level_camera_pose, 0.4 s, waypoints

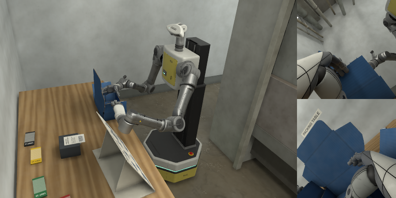R -238 916 1626, 12 11 -99, -98 -11 -14, 104, tips 9 -8 133, 24 117 127, 7 125 124, -7 132 119. L -162 894 1368, -31 61 73, 24 79 -56, 70, tips 12 -8 134, 25 -93 136, 7 -94 135, -11 -94 132. Base. Camera 1009, 2 50 87, 100 -5 0
R441729657512511401402489486104t500500500i500500500m500500500r500500500 L460724592469561573524579444070t500500500i500500500m500500500r500500500 B500500500

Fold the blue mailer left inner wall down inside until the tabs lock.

R440730656512510401401489487104t497491497i500505501m499498503r496491507 L459723593469561573524579444070t500501500i500499500
